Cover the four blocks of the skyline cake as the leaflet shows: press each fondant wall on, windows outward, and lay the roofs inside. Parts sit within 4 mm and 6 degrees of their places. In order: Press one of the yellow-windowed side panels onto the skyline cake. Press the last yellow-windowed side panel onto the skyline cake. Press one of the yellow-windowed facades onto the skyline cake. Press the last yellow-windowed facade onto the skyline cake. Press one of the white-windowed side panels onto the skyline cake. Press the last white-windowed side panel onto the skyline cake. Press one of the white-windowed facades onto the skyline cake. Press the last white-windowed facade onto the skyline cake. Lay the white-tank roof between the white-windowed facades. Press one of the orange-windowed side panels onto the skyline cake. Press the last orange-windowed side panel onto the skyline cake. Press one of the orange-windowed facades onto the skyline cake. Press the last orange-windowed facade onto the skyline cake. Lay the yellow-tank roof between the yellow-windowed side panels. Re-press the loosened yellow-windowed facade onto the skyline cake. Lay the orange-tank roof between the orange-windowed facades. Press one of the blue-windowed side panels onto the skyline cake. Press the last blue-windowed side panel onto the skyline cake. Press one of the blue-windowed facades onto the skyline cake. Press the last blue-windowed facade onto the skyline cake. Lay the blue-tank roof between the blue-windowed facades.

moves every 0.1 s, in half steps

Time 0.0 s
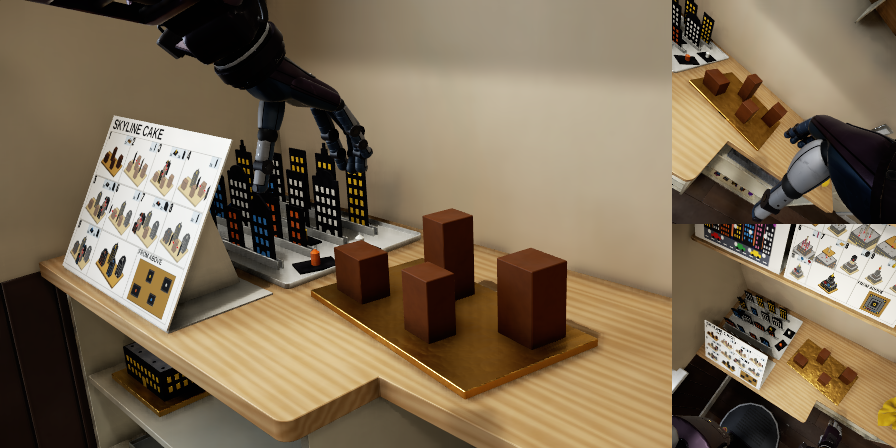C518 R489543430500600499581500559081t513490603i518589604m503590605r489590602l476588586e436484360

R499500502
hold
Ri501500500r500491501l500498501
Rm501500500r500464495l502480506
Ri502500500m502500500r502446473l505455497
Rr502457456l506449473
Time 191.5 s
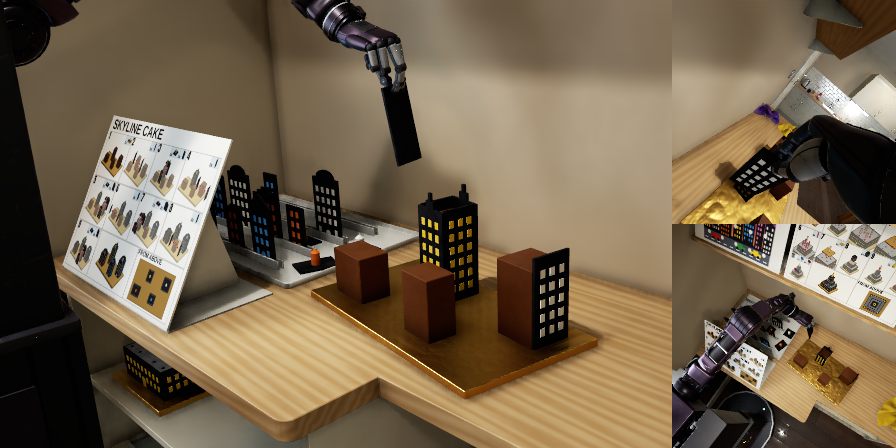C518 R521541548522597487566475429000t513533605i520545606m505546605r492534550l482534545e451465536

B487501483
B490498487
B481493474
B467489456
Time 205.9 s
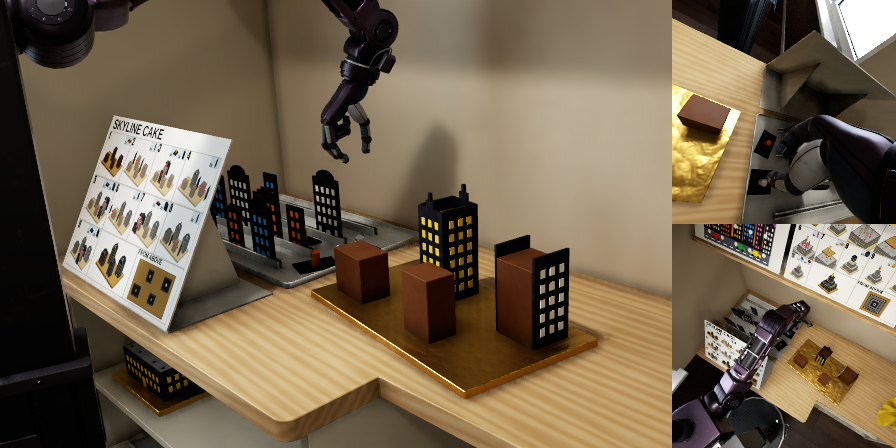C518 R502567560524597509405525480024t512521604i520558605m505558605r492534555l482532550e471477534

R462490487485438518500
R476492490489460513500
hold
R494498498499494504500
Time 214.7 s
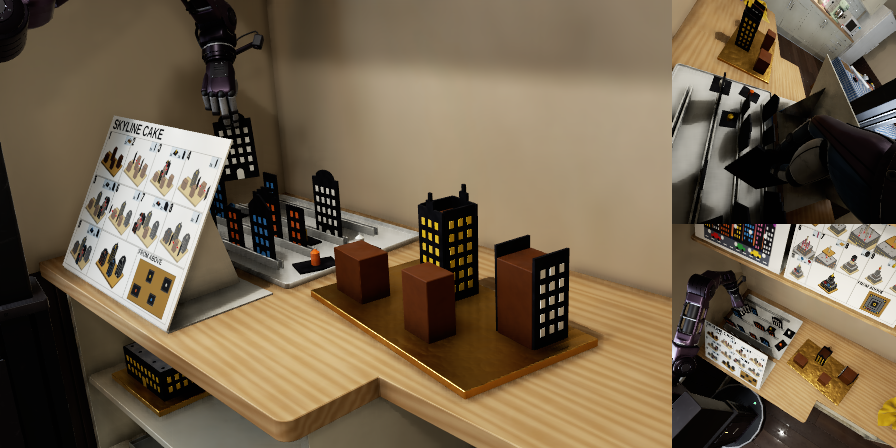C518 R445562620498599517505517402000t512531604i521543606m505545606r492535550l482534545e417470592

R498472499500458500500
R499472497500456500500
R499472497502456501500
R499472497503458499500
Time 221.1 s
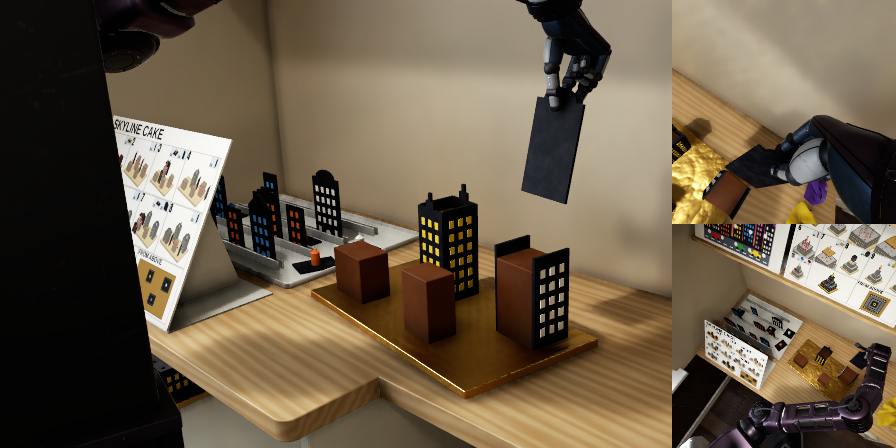C518 R567541490481597487584523548000t513531605i521543606m505545606r492535550l482534545e506476441

hold
hold
hold
hold
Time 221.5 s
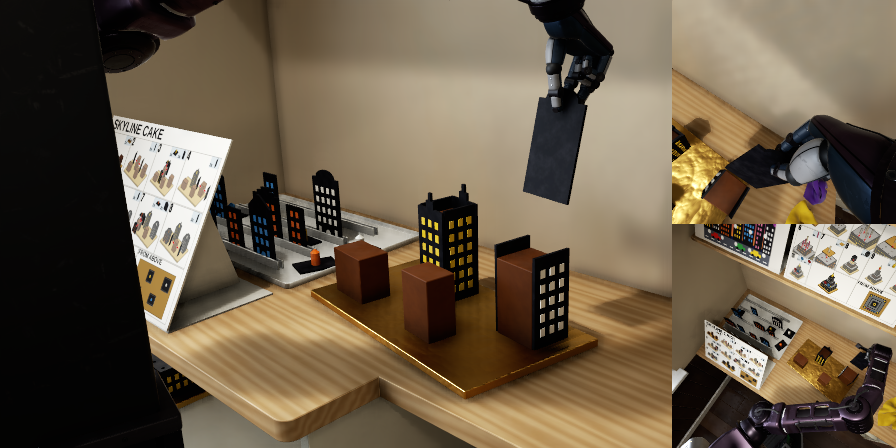C518 R567541489481597488585523548000t513531605i521543606m505545606r492535550l482534545e506476441

hold
hold
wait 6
R494498504
hold
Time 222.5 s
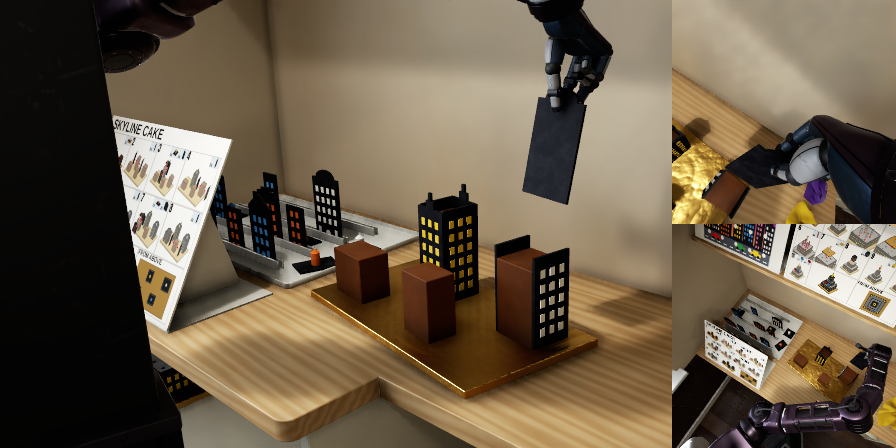C518 R567541489481597488584523548000t513531605i521543606m505545606r492535550l482534545e506476441

hold
hold
hold
R506520502496504498500
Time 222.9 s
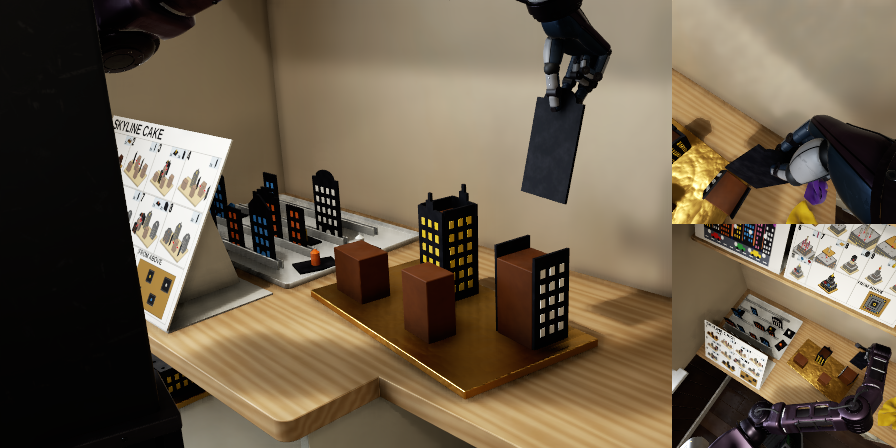C518 R567541490481597488584523548000t513531605i521543606m505545606r492535550l482534545e506476441

R514544504495508496500
R516566504495508496500
R511576505495506496500
R504588502
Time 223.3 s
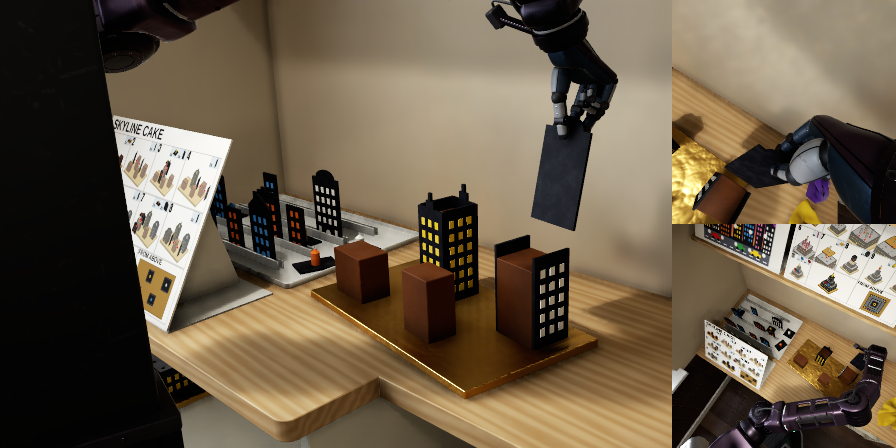C518 R570552490482597486587523544000t513531605i521543606m505545606r492535550l482534545e509480445

R499596502
R495598502500500500500
R494592504
R495578502
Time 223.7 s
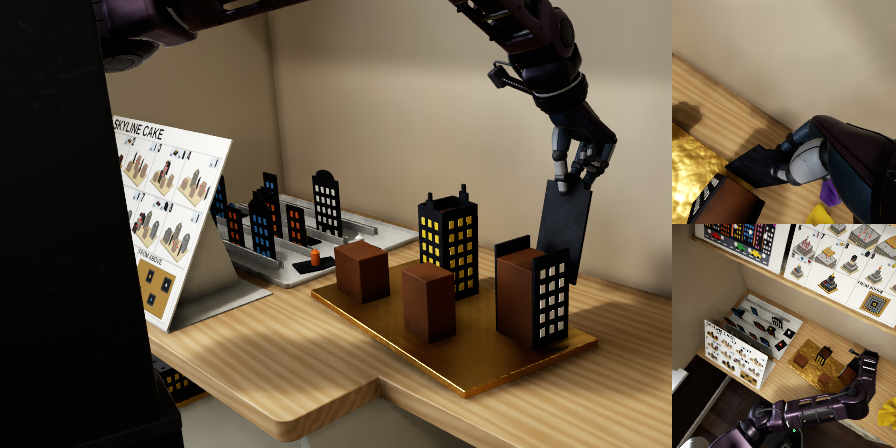C518 R570569490482597485587523543000t513531605i521543606m505545606r492535550l482534545e513490449

R496564500
R496548498
R496536498
R496520500
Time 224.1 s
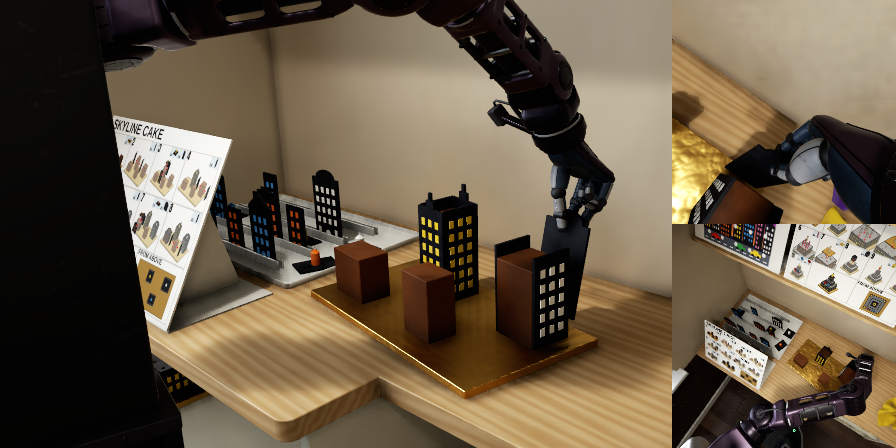C518 R570582490482597485587523543000t513531605i521543606m505545606r492535550l482534545e514496452

hold
hold
hold
hold
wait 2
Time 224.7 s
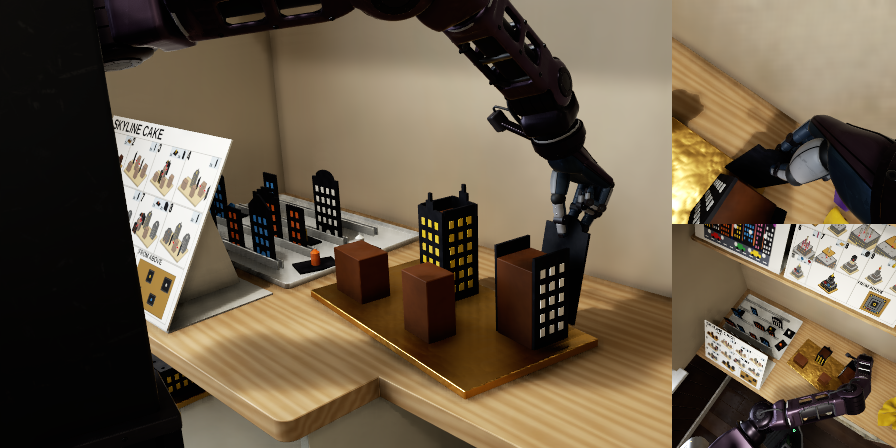C518 R570583490482597485587522543000t513531605i521543606m505545606r492535550l482534545e514497452

R492494494
R483492488
R476492485
R473496486
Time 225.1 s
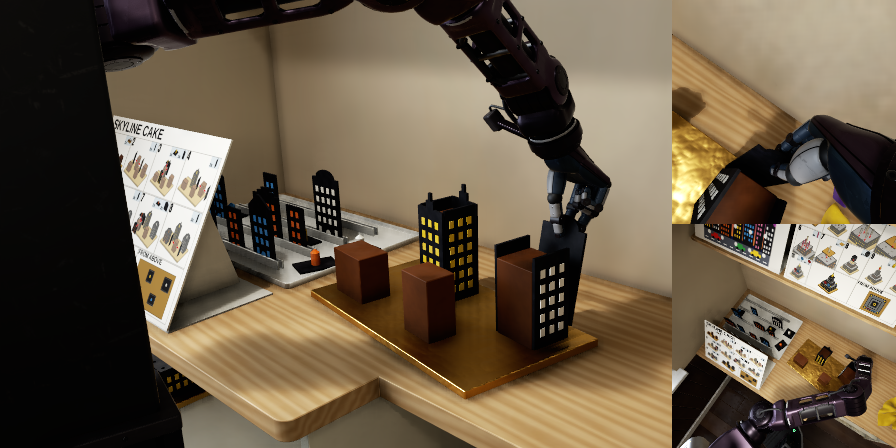C518 R568582488482597485587522543000t513531605i521543606m505545606r492535550l482534545e514494451

R473500491
R477504492
R483508495
R489510495
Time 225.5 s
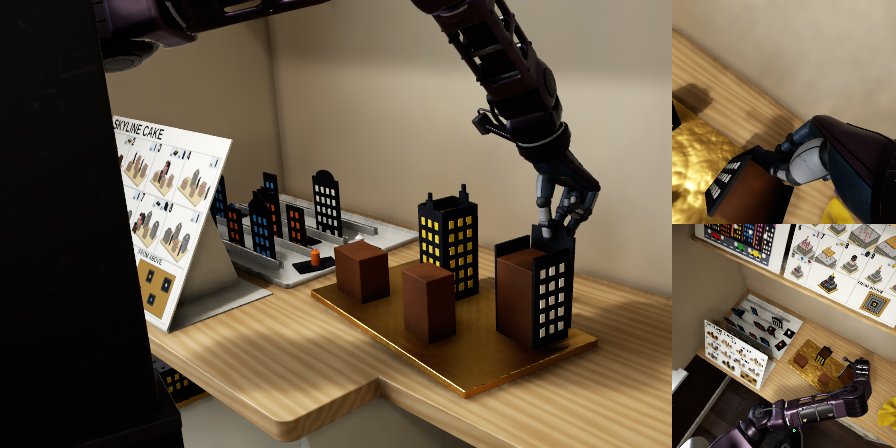C518 R564583487482597485587522543000t513531605i521543606m505544605r492535550l482534545e513491450

R494510498
R497508501
hold
hold
